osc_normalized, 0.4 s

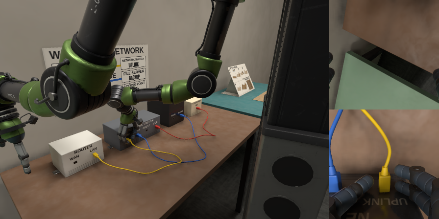R 476 -175 60, 6 3 -100, 15 99 4, 27, tips 0 -23 145, 12 22 147, -12 21 146. L 640 222 149, 34 0 -94, -94 0 -34, 126, tips 0 75 145, 12 -74 147, -12 -74 147. Base. Camera -40 490 514, 41 -84 -35, -90 -44 0

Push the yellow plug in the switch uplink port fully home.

[-0.077, 0.023, 0.154, 0.000, 0.000, 0.000, 0.24, 0.000, -0.082, 0.000, 0.000, 0.082, 0.000, 0.000, 0.082, 0.000, 0.000, 0.000, 0.000, 0.000, 0.000, 0.000, -1.00, 0.000, 0.000, 0.000, 0.000, 0.000, 0.000, 0.000, 0.000, 0.000, -0.002, 0.001, 0.000]
